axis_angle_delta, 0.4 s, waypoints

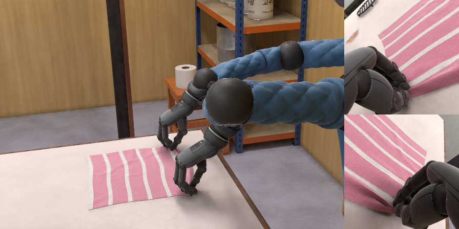R 646 166 787, 1 1 -100, 71 71 2, 0, tips 17 47 120, 24 55 123, 6 57 123, -13 53 121. L 473 348 787, 1 1 -100, -70 -71 -1, 0, tips 17 -45 120, 24 -58 124, 6 -56 123, -13 -55 121. Camera -165 1347 1472, 52 -76 -38, -83 -55 -4

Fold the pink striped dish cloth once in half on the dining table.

right position: 0.0 0.0 2.0; rotation: -0.38 0.62 -0.69 0.5; thumb: 0.2 1.4 -0.6; index: -0.1 -1.2 -0.5; middle: 0.0 -0.7 -0.3; ring: 0.0 -0.1 0.0
left position: 0.0 0.0 2.5; rotation: -0.28 0.58 -0.76 0.7; thumb: 0.3 -1.7 -0.8; index: -0.1 1.4 -0.5; middle: 0.0 0.5 -0.2; ring: 0.0 0.1 0.0
